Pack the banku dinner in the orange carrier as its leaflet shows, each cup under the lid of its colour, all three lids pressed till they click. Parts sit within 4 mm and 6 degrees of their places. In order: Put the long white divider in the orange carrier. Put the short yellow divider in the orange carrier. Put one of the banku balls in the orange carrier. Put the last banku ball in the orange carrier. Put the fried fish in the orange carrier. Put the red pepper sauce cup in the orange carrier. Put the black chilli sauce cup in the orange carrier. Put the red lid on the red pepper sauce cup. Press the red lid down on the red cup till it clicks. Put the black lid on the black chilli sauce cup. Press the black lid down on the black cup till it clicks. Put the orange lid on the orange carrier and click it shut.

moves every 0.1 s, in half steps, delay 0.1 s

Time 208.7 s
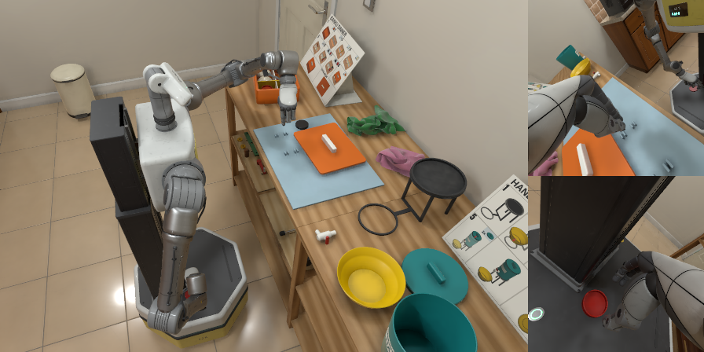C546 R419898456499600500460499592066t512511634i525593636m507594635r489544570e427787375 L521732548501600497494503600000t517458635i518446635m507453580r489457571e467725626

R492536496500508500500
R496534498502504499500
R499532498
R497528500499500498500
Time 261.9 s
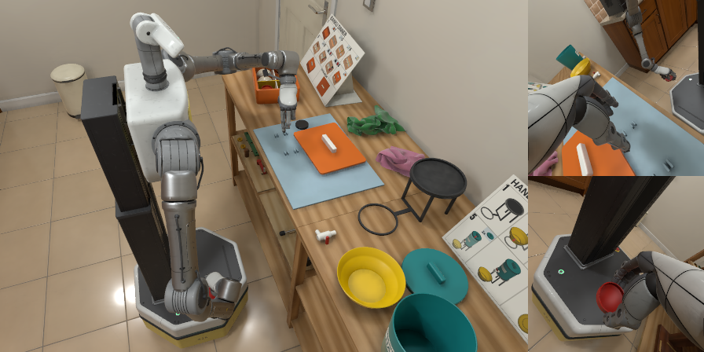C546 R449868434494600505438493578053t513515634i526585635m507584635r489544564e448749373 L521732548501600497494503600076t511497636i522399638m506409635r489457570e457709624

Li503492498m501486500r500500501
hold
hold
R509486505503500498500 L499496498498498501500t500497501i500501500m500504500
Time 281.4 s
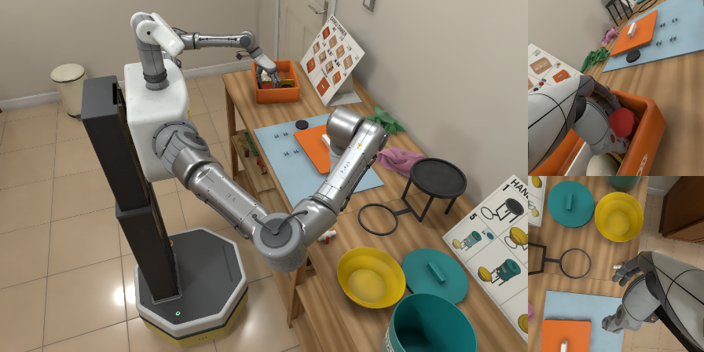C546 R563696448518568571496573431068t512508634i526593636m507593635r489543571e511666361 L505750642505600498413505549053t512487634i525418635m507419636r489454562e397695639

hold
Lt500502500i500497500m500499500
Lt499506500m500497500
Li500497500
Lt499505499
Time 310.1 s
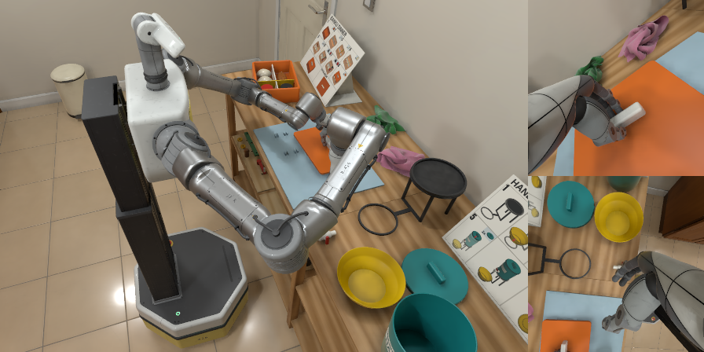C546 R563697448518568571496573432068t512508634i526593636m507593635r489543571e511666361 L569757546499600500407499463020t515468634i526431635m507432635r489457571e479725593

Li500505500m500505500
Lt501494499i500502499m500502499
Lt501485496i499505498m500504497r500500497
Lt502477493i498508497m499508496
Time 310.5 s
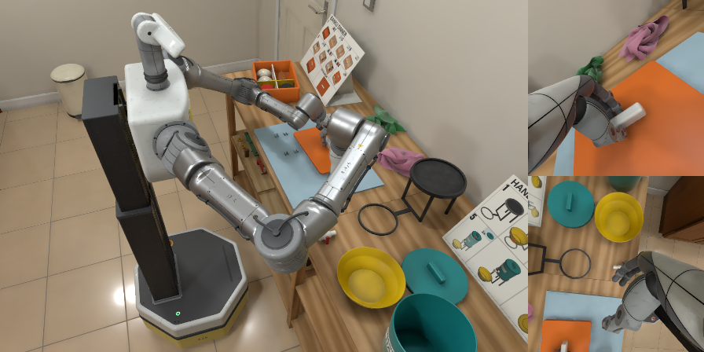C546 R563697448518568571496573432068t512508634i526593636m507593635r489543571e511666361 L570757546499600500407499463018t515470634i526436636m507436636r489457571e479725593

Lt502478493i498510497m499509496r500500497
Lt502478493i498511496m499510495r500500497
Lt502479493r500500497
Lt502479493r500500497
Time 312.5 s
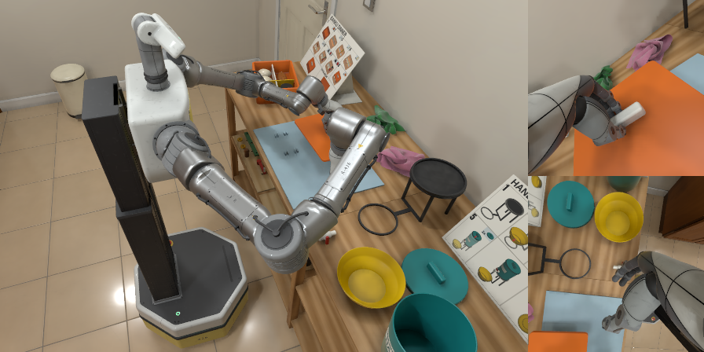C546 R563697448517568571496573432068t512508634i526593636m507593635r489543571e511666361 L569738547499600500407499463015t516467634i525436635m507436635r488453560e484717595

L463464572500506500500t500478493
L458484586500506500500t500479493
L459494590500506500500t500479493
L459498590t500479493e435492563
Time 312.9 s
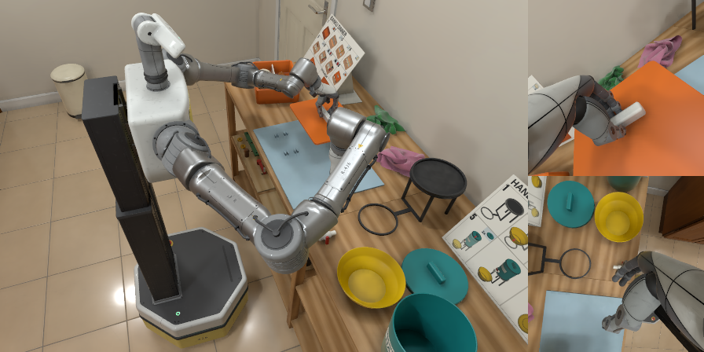C546 R563697448517568571496573432068t512508634i526593636m507593635r489543571e511666361 L562729562500600500406500467015t516467634i525436635m507436635r488453560e476714607

L457498587498504501500t500478493
L457496587500506500500t500478493
L457498587500506500500t500478493
L457498587500506500500t500479493i499510497
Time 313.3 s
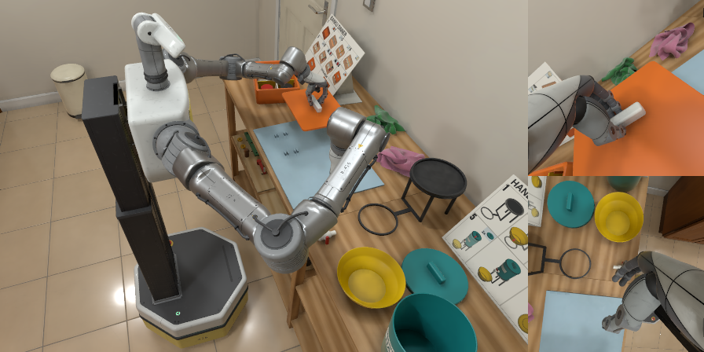C546 R563697448517568571496573432068t512508634i526593636m507593635r489543571e511666361 L554729581500600500404500471015t516467634i525436635m507436635r488453560e461713620

L457498587500506500500t500479493
L458498586500506500500t500479493
L458498586t500479492i498510496
L457498587500504500500t500479492
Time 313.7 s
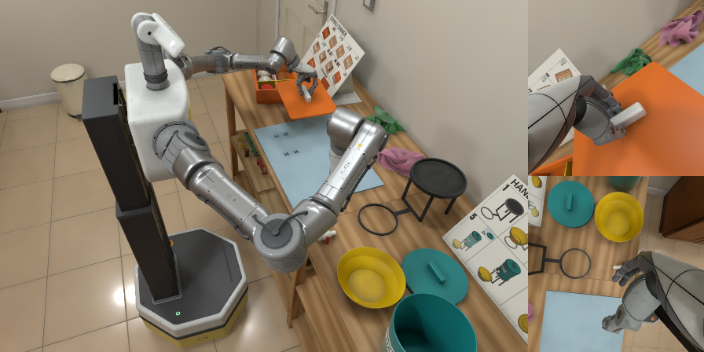C546 R563697448518568571496573432068t512508634i526593636m507593635r489543571e511666361 L545730599500600500403500475015t516467634i526436635m507436635r488453560e445710630

L457500587501506502500t500479492
L457500585501506502500t499479493
L456498583500504500500t499479493
L454496584500504500500t499479493
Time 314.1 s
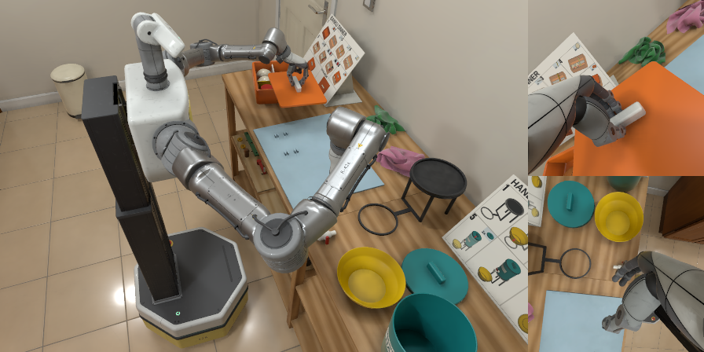C546 R563697448518568571496573432068t512508634i526593636m507593635r489543571e511666361 L536730618499600500402499479014t516466634i526436635m507436635r488453560e429705636

L455496586500506500500t499479493
L458498586500506500500t499479493
L458496586500504500500t499479493
L457496587500504500500t499479493
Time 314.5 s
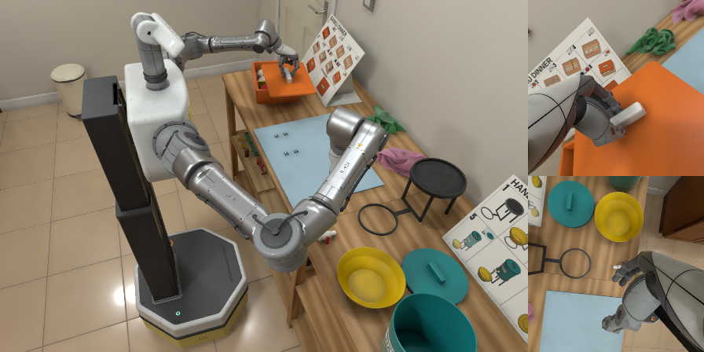C546 R563696448518568571496573432068t512508634i526593636m507593635r489543571e511666361 L527730637499600500401499484015t516467634i526436635m507436635r488453560e416699639

L454496587502506499500t499479493
L460496575t499479493
L469496557500502500500t499479493
L478496537500502500500t499479493
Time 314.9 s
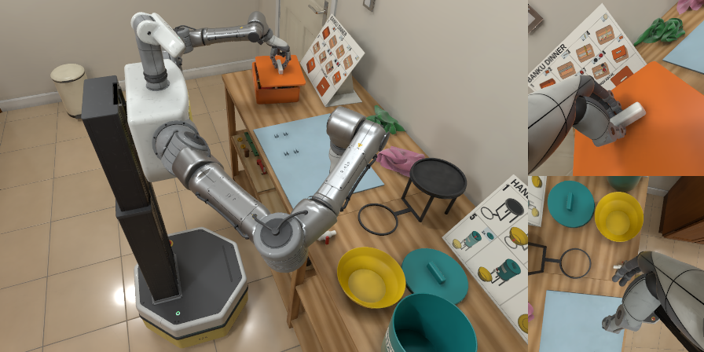C546 R563696448518568571496573431068t512508634i526593636m507593635r489543571e511666361 L518730656500600500401500487015t516467634i526436635m507436635r488453560e407693641

L487496523t499479493
L491498515501502502500t499479493
L491496512t499479493
L492496509t499479493
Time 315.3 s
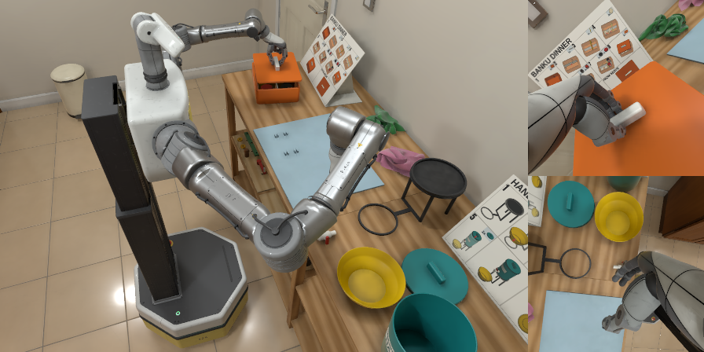C546 R563697448518568571496573431068t512508634i526593636m507593635r489543571e511666361 L515731662500600500401499489015t516467634i526436635m507436635r488453560e405691641

L495496504t499479493
Lt499479493
Lt499479493
Lt499479493
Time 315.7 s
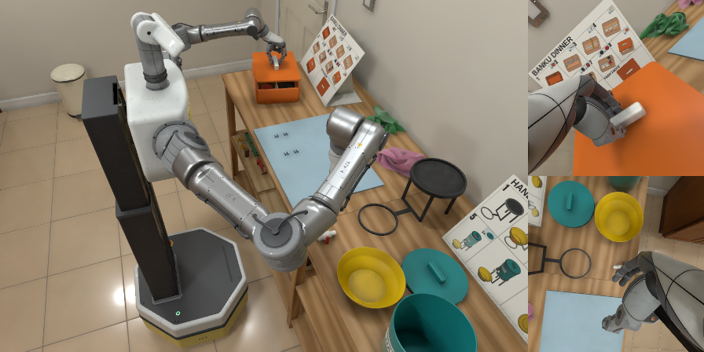C546 R563696448518568571496573431068t512508634i526593636m507593635r489543571e511666361 L515731664499600500401499489015t516467634i526436635m507436635r488453560e405691641

Lt499479493
Lt499479493
L498496494t499479493
Lt499479493
Lt498479493
Lt498479493
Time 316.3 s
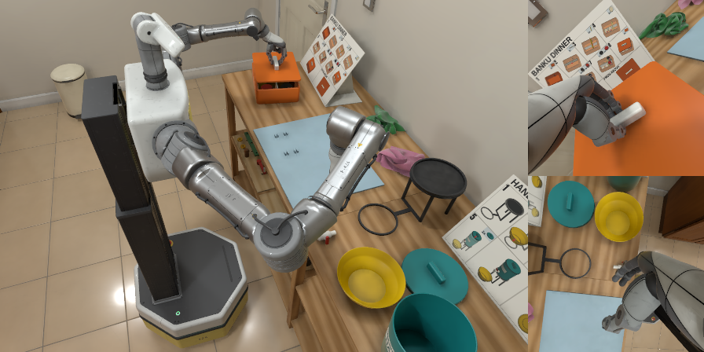C546 R563696448518568571496573431068t512508634i526593636m507593635r489543571e511666361 L515731663499600500401499489015t516467634i526436635m507436635r488453560e405691641

Lt498479493
L498498497t498479493
L496510498500500497500t498479493
L496522498t498479493
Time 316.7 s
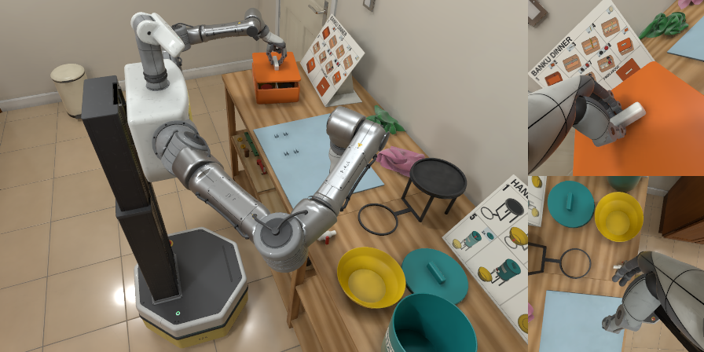C546 R563697448518568571496573431068t512508634i526593636m507593635r489543571e511666361 L515731663499600500401499489015t516467634i526436635m507436635r488453560e405691641

L495526497t498479493i498509497
L495524497499500498500t498479493
L498512497t498479493
Lt498479493
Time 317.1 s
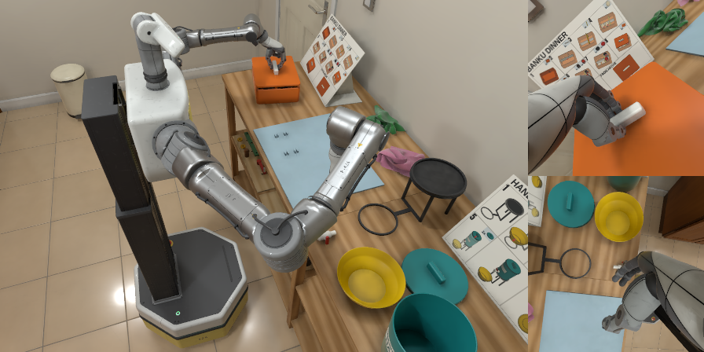C546 R563697448518568571496573431068t512508634i526593636m507593635r489543571e511666361 L514737663501600499401501489015t516467634i525436635m507436635r488453560e403694640

L498496497502500499500t498479493
Lt498479493
Lt498479493
Lt498479493
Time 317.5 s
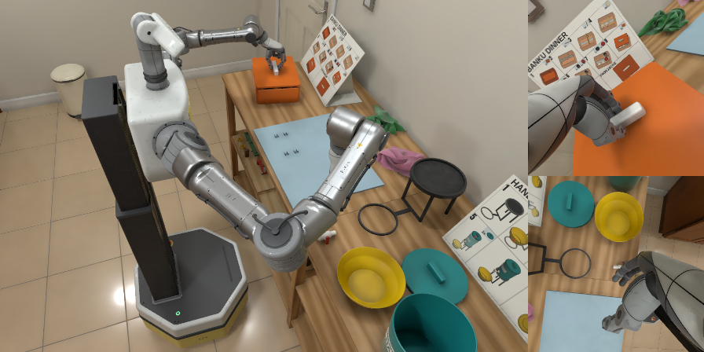C546 R563696448518568571496573431068t512508634i526593636m507593635r489543571e511666361 L514737663501600500401501489015t516467634i525436635m507436635r488453560e403695640

L500496500t498479493
L500498503498498501500t498479493
L498500501t498479493
L499502498t497479493
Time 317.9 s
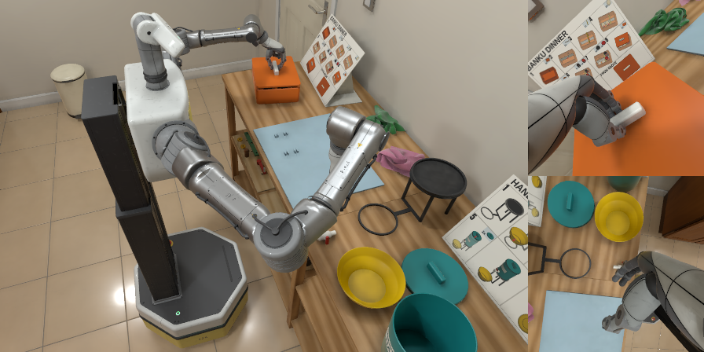C546 R563697448518568571496573431068t512508634i526593636m507593635r489543571e511666361 L514738663501600499401501488015t516466634i525436635m507436635r488453560e403695640

L498504497t497479493
L498504497t497479493
L498504497t497479493m499509496
L499504498t497479493
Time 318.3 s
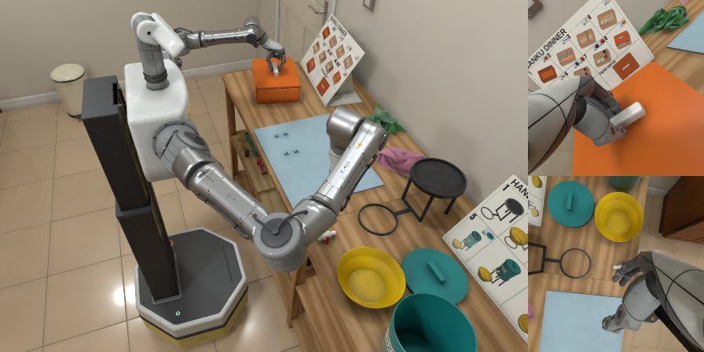C546 R563696448518568571496573431068t512508634i526593636m507593635r489543571e511666361 L514739663501600499401501488015t516466634i525436635m507436635r488453560e403696640

L497502500t497479493
L498502497t497479493
Lt497479493
L499496498t497479493
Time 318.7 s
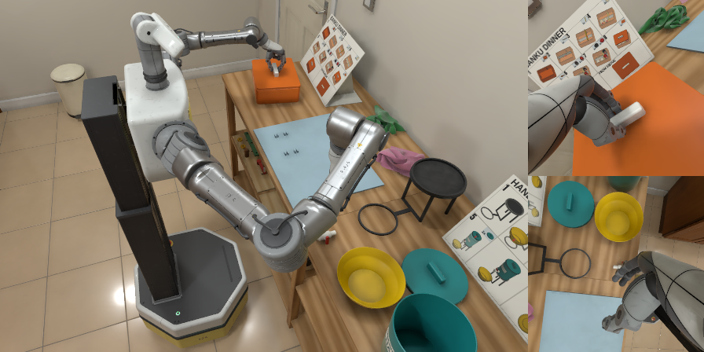C546 R563696448518568571496573431068t512508634i526593636m507593635r489543571e511666361 L514740663501600499401501488015t516467634i525436635m507436635r488453560e403696640

Lt497479493
Lt497479493
Lt497479493
Lt497479493
Lt496479493
Lt496479493
L499502498t496479493
L499508498t496479493
L496512498t496479493
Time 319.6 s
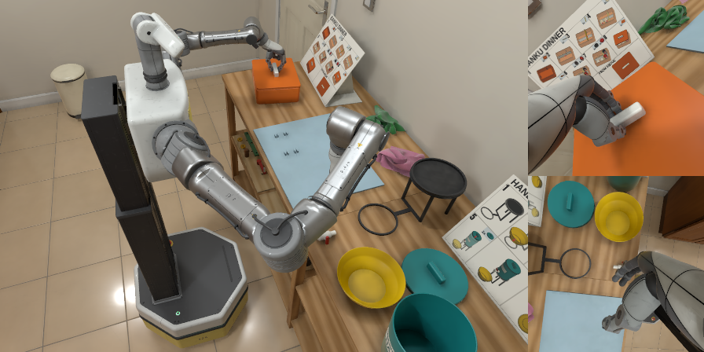C546 R563696448518568571496573431068t512508634i526593636m507593635r489543571e511666361 L514740663501600499401501488015t516467634i525436635m507436635r488453560e404696640

L497516500t496479493
L499518498t496479493
L499520498t496479493i499509497
L497522500t496479493
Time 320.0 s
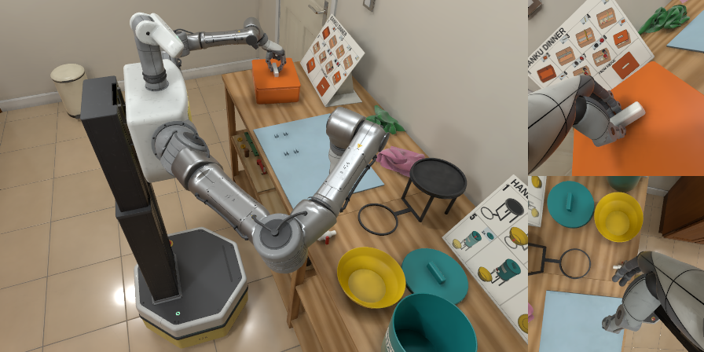C546 R563696448518568571496573432068t512508634i526593636m507593635r489543571e511666361 L514740663501600500401501488014t516467634i525436635m507436635r488453560e404697639

Lt502478493
L497522500t502478493i498509497
L497524500t502478493
Lt502478493
Lt502478493
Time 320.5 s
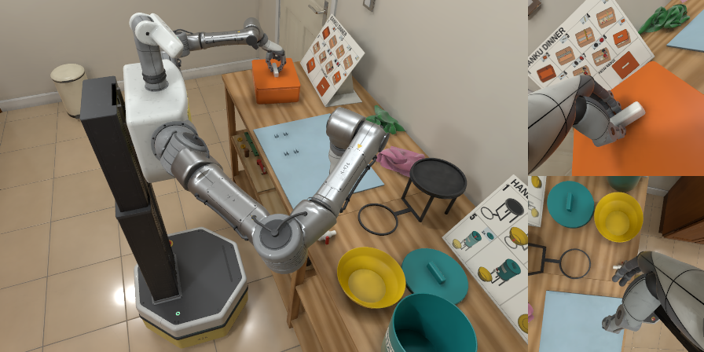C546 R563697448518568571496573432068t512508634i526593636m507593635r489543571e512666361 L514741663501600500401501488014t516467634i525436635m507436634r488453560e404697639

Lt502478493
Lt502478493
L500502503500500500500t502481494i499508497m500508497
L498502501t501492498i500503499m500503499
L499506498500500500500t500500499i499500500m500500499
Lt500500499i500499500m500499500
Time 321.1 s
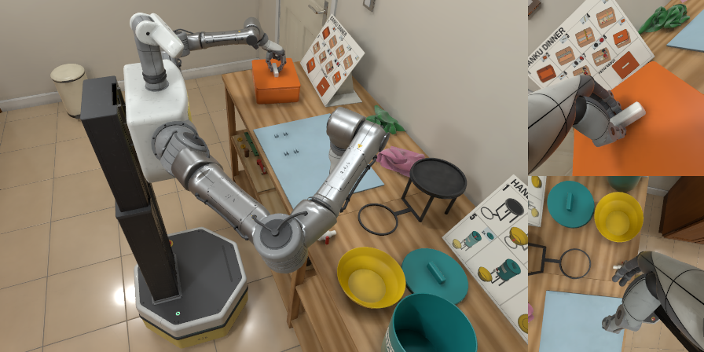C546 R563697448518568571496573431068t512508634i526593636m507593635r489543571e512666361 L514741663501600500401501488015t516468634i525436635m507436635r488453560e404697639

Lt500499500i500499500m500499500
Lt500500501i500499500m500499500
Lt500501500i500497500m500497500
Lt499506500i500492500m500492500r500501502
Lt498510500i500490500m500490501r501502506
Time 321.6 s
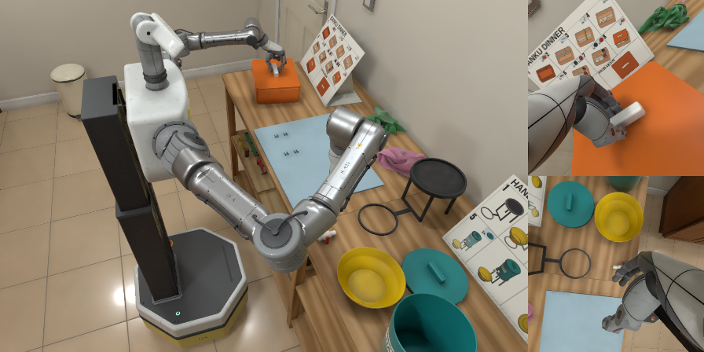C546 R563696448518568571496573431068t512508634i526593636m507593635r489543571e511666361 L514741663501600500401501488019t515469634i525434635m507434634r488453560e404697639

L496498498t498512501m500492501r501503507
L496490498t498511501i500496501r500502507
L497468500t499508500r500501505
L499442498t500499500
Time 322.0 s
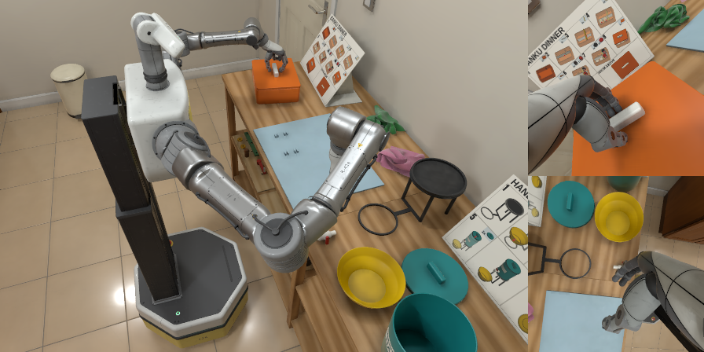C546 R563697448518568571496573431068t512508634i526593636m507593635r489543571e511666361 L514740663501600500401501488040t514480634i525424635m507424635r489456568e403696640

L500420497t501495500r500500502
L500408497t501494500i500500499
L499408498
L497414500
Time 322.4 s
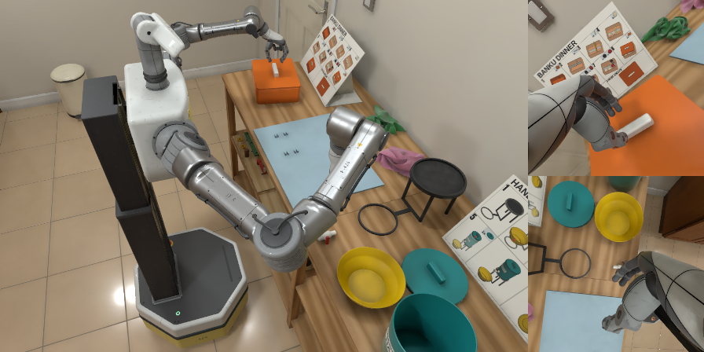C546 R563696448518568571496573431068t512508634i526593636m507593635r489543571e511666361 L515725663501600500401501488038t514477634i525423636m507423635r489457571e404689641

L496436498
L496462498
L496480498
hold
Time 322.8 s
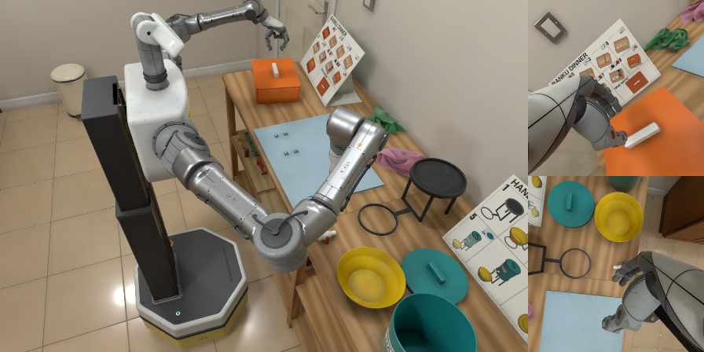C546 R563696448518568571496573431068t512508634i526593636m507593635r489543571e511666361 L514711663501600500401501488036t514476634i525423635m507423635r489457571e405682642

hold
hold
hold
hold
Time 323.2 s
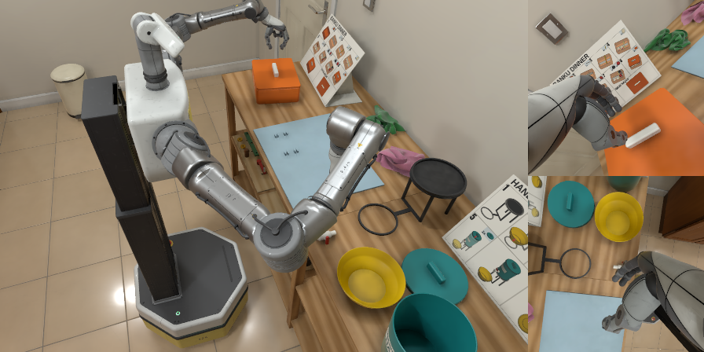C546 R563696448518568571496573431068t512508634i526593636m507593635r489543571e511666361 L514711663501600500401501488036t514476634i525423635m507423635r489457571e405681642

hold
hold
hold
hold
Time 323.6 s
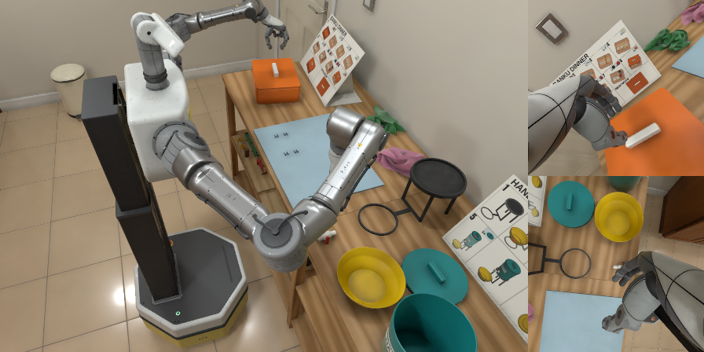C546 R563696448518568571496573431068t512508634i526593636m507593635r489543571e511666361 L514711663501600500401501488036t514476634i525423635m507423635r489457571e405681642

done
